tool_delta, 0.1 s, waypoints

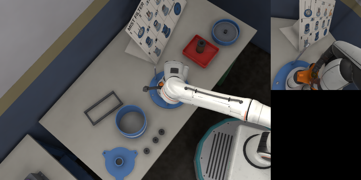R 44 1318 480, 0 100 0, 12 0 99, 4, tips 18 48 176, 24 83 176, 9 63 99, -14 58 88, -31 58 79. Camera 2308, -9 95 31, 100 9 0

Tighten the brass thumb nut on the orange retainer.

R500500500500500500505t505495500i498507501m500500499r500500500l500500499
